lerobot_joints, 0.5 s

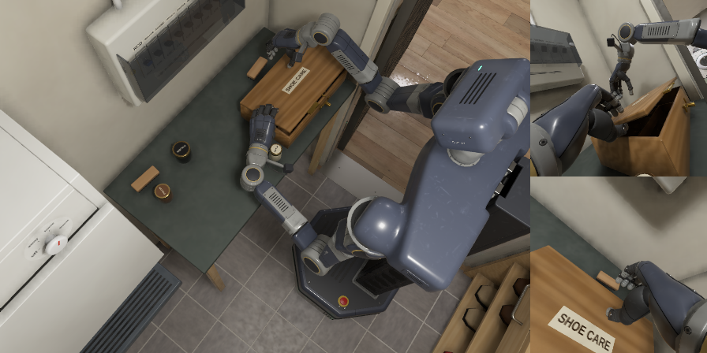R joints 18 45 -25 86 18 -87 6, 609 -188 995, 3 3 -100, 99 11 3, 54, tips 15 12 124, 21 81 125, 4 81 125, -13 82 122, -28 84 109. L joints 25 15 -33 84 95 -56 -72, 506 -21 962, 24 -78 -58, -39 47 -79, 21, tips 15 -29 124, 20 -65 125, 4 -65 125, -13 -66 122, -27 -67 109. Torso joints 611. Base. Camera 156 540 2120, 20 -31 -93, -79 -61 3
{"right_j1.pos": 18.0, "right_j2.pos": 44.7, "right_j3.pos": -24.5, "right_j4.pos": 86.1, "right_j5.pos": 18.0, "right_j6.pos": -87.2, "right_j7.pos": 6.2, "right_grip.pos": 56, "right_thumb_x.pos": 14.9, "right_thumb_y.pos": 12.5, "right_thumb_z.pos": 124.2, "right_index_x.pos": 21.0, "right_index_y.pos": 80.9, "right_index_z.pos": 125.3, "right_middle_x.pos": 4.4, "right_middle_y.pos": 81.4, "right_middle_z.pos": 125.0, "right_ring_x.pos": -12.5, "right_ring_y.pos": 81.8, "right_ring_z.pos": 121.7, "right_little_x.pos": -27.6, "right_little_y.pos": 84.1, "right_little_z.pos": 109.2, "left_j1.pos": 24.6, "left_j2.pos": 14.8, "left_j3.pos": -33.1, "left_j4.pos": 83.7, "left_j5.pos": 94.8, "left_j6.pos": -56.2, "left_j7.pos": -72.3, "left_grip.pos": 21, "left_thumb_x.pos": 15.1, "left_thumb_y.pos": -29.0, "left_thumb_z.pos": 124.4, "left_index_x.pos": 20.4, "left_index_y.pos": -64.6, "left_index_z.pos": 125.1, "left_middle_x.pos": 4.1, "left_middle_y.pos": -64.5, "left_middle_z.pos": 125.2, "left_ring_x.pos": -12.8, "left_ring_y.pos": -65.7, "left_ring_z.pos": 121.9, "left_little_x.pos": -27.4, "left_little_y.pos": -67.4, "left_little_z.pos": 109.3, "t1.pos": 611.1, "forward.pos": 0.0, "left.pos": 0.0, "turn_left.pos": 0.0}

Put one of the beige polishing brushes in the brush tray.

{"right_j1.pos": 12.4, "right_j2.pos": 53.6, "right_j3.pos": -22.9, "right_j4.pos": 58.6, "right_j5.pos": 20.0, "right_j6.pos": -71.0, "right_j7.pos": 2.9, "right_grip.pos": 56, "right_thumb_x.pos": 15.0, "right_thumb_y.pos": 12.5, "right_thumb_z.pos": 124.2, "right_index_x.pos": 20.9, "right_index_y.pos": 81.0, "right_index_z.pos": 125.3, "right_middle_x.pos": 4.4, "right_middle_y.pos": 81.5, "right_middle_z.pos": 125.0, "right_ring_x.pos": -12.5, "right_ring_y.pos": 81.9, "right_ring_z.pos": 121.7, "right_little_x.pos": -27.8, "right_little_y.pos": 83.4, "right_little_z.pos": 109.0, "left_j1.pos": 24.5, "left_j2.pos": 14.8, "left_j3.pos": -33.2, "left_j4.pos": 83.9, "left_j5.pos": 94.6, "left_j6.pos": -56.1, "left_j7.pos": -72.0, "left_grip.pos": 6, "left_thumb_x.pos": 17.1, "left_thumb_y.pos": -32.5, "left_thumb_z.pos": 124.0, "left_index_x.pos": 20.5, "left_index_y.pos": -64.6, "left_index_z.pos": 125.1, "left_middle_x.pos": 4.1, "left_middle_y.pos": -64.2, "left_middle_z.pos": 125.1, "left_ring_x.pos": -12.8, "left_ring_y.pos": -65.8, "left_ring_z.pos": 121.8, "left_little_x.pos": -27.5, "left_little_y.pos": -66.7, "left_little_z.pos": 109.3, "t1.pos": 611.2, "forward.pos": 0.1, "left.pos": 0.0, "turn_left.pos": 0.0}
